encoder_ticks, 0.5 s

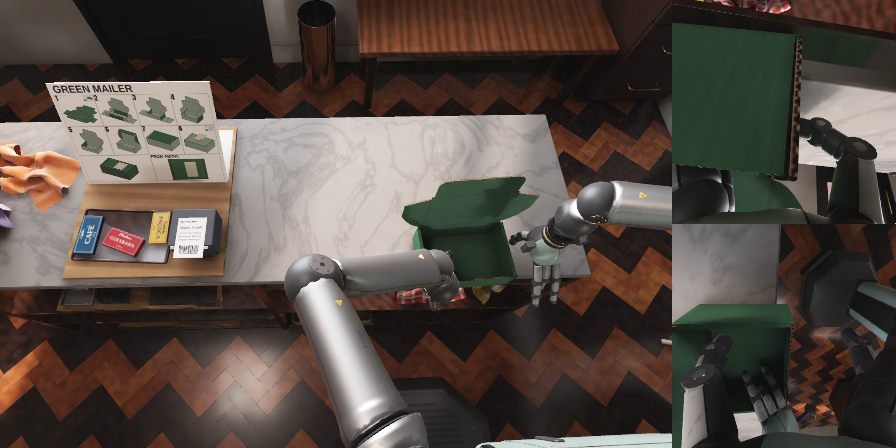R joints 101 28 -125 101 -59 10 -27, 492 -155 976, -9 3 -100, -99 -15 9, 118, tips 0 -67 147, 23 103 129, 0 68 147, -23 103 129. L joints 73 26 -112 101 -47 -48 66, 537 82 873, 50 -4 -87, -2 100 -5, 4, tips 0 12 128, 23 -79 144, 0 -9 130, -23 -87 141. Torso joints 867. Base. Camera 200 338 1940, 40 -2 -92, -4 -100 1
3202,2368,629,3202,1374,2158,1742,118,0,-67,147,23,103,129,0,68,147,-23,103,129,2880,2345,769,3199,1508,1502,2797,4,0,12,128,23,-79,144,0,-9,130,-23,-87,141,867,0,0,2048

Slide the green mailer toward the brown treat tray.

3155,2435,704,3244,1381,2021,2226,87,0,-55,145,23,103,129,0,47,146,-23,103,129,2881,2344,772,3200,1502,1502,2801,0,0,-1,119,23,-77,145,0,13,114,-23,-89,140,865,0,0,2048
